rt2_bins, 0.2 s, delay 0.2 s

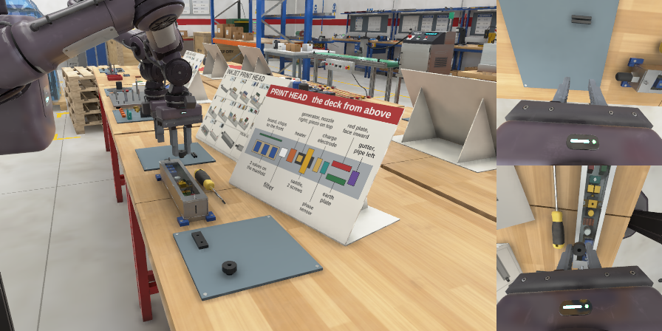R 436 13 1007, -1 0 -100, -98 -22 1, 24. L 413 245 987, 0 0 -100, 0 -100 0, 36. Base. Camera 246 -1001 1329, 33 88 -34, 94 -35 0

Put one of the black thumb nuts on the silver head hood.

0 123 148 123 127 129 132 255 128 128 128 128 128 128 173 128 128 128
